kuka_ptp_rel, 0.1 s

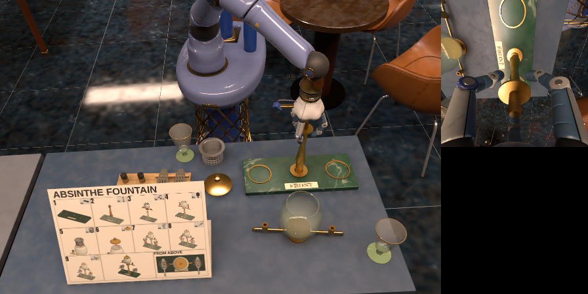R joints -22 41 37 90 -28 58 -92, 406 377 212, 0 0 -100, -93 36 0, 42, tips 0 -29 147, 25 15 146, -25 14 147. Torso joints 588. Base. Camera 1256 309 1065, -66 -16 -74, -17 98 -5

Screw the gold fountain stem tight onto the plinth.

PTP_REL {A1 1.49, A2 0.96, A3 2.40, A4 -0.19, A5 -1.73, A6 0.82, A7 -9.59}
GRIP(41.8)
